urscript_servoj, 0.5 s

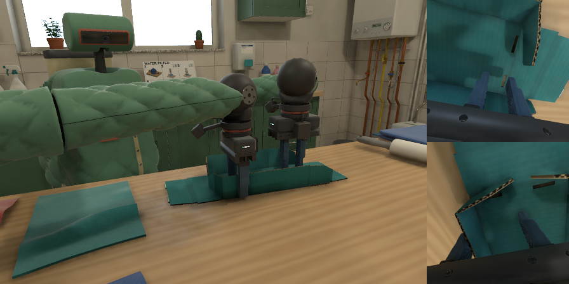R joints 101 28 -90 110 -82 92 -158, 679 23 16, 3 -1 -100, -87 50 -3, 64. L joints 100 44 -87 108 -81 96 -145, 737 159 42, 0 0 -100, 50 87 0, 28. Torso joints 452. Base. Camera 1061 -416 295, -69 66 -29, 70 72 -3
servoj([1.7574, 0.4881, -1.5780, 1.9169, -1.4294, 1.5982, -2.7645]) # right
rq_move(106) # right
servoj([1.7397, 0.7638, -1.5271, 1.8763, -1.4160, 1.6806, -2.5370]) # left
rq_move(189) # left
set_torso([0.452])
set_base([0.000, 0.000, 0.0000])

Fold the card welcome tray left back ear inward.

servoj([1.7499, 0.4859, -1.5992, 1.9314, -1.4682, 1.5892, -2.7512]) # right
servoj([1.7524, 0.7089, -1.5154, 1.6314, -1.4303, 1.7263, -2.7242]) # left
set_torso([0.456])
set_base([0.000, 0.000, 0.0001])
